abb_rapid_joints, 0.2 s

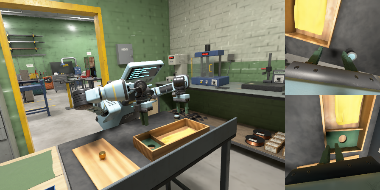R joints -13 128 70 108 112 -93 -32, 493 -273 130, 11 -2 -99, 99 -9 11, 16. L joints 142 22 -85 89 100 -97 -36, 548 67 107, 12 -4 -99, -96 26 -12, 62. Torso joints 264. Base. Camera 1034 -869 463, -66 72 -21, 75 66 -8
T_ROB_R: MoveAbsJ [-13.0,128.3,70.3,107.8,111.6,-92.7,-31.9], vmax, fine, tool0;
T_ROB_R: g_MoveTo 15.7;
T_ROB_L: MoveAbsJ [142.4,21.5,-84.7,89.2,99.9,-97.0,-36.1], vmax, fine, tool0;
T_ROB_L: g_MoveTo 62.0;
Set_torso [264.2];
Set_base [0.0,0.0,0.0];

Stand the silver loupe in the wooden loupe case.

T_ROB_R: MoveAbsJ [-9.9,123.0,70.5,112.7,116.9,-97.3,-34.5], vmax, fine, tool0;
T_ROB_L: MoveAbsJ [142.6,27.7,-83.3,99.3,105.0,-99.9,-30.9], vmax, fine, tool0;
T_ROB_L: g_MoveTo 68.0;
Set_base [-0.1,0.1,0.0];
